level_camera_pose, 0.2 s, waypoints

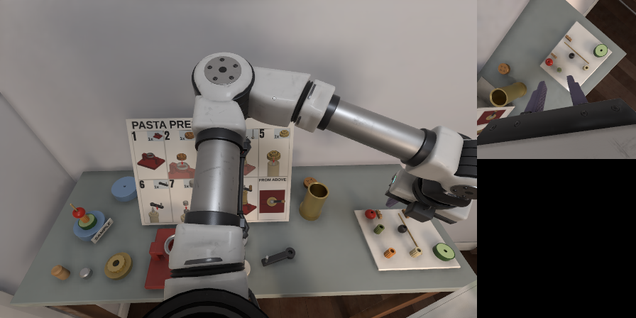R 362 443 271, 21 93 31, 82 0 -57, 41. Base. Camera 1436, 0 73 68, 100 0 0
R591611318521593531582500443041 B500500500

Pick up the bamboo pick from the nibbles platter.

R596615317520590538589500454038
